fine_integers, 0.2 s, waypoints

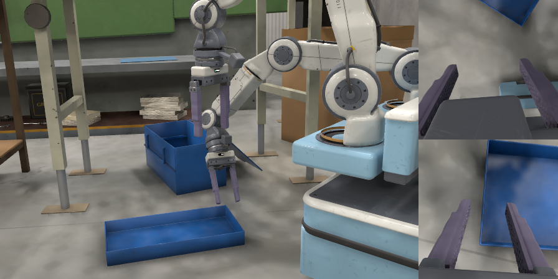R 658 121 80, -48 33 -81, 57 82 0, 45. L 551 300 344, 0 0 -100, 0 -100 0, 80. Camera -80 1011 580, 64 -72 -27, -75 -66 -3
65809,12054,8028,-7548,-24201,-2472,4500,55070,29980,34397,31405,1,-22,8000

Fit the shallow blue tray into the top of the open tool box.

65692,12079,7732,-7548,-24199,-2468,4500,55085,29986,34335,31407,1,-23,8000
